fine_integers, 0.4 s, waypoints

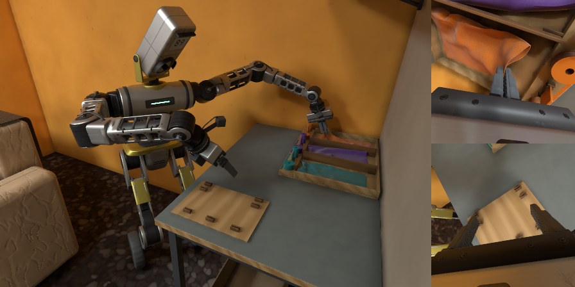R 509 64 910, -14 60 -79, 97 22 0, 100. L 290 763 797, 21 35 -91, -76 -53 -38, 3. Base. Camera 1123 -258 1321, -81 40 -44, 45 89 -1
50894,6436,90996,-16000,-20058,-5497,9953,28960,76304,79703,-24351,12206,-514,288,0,0,0

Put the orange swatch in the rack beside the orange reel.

50896,6430,90995,-15999,-20057,-5498,9953,28402,76150,78957,-24576,12368,-290,509,1,-2,-6
